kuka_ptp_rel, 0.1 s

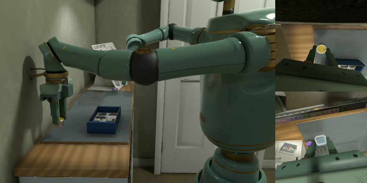R joints 127 71 -124 118 -119 78 -159, 485 -349 85, 25 3 -97, -7 100 1, 34. L joints 91 11 -69 44 109 -118 57, 664 154 76, 0 0 -100, -22 -98 0, 32. Torso joints 252. Base. Camera 424 818 349, -1 -96 -26, -100 1 1

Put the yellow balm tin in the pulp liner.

R: PTP_REL {A1 -0.92, A2 -2.64, A3 1.11, A4 0.31, A5 -0.18, A6 -0.24, A7 3.94}
R: GRIP(31.5)
L: PTP_REL {A1 -0.54, A2 1.99, A3 0.08, A4 3.87, A5 0.99, A6 -1.02, A7 -0.04}
L: GRIP(29.2)
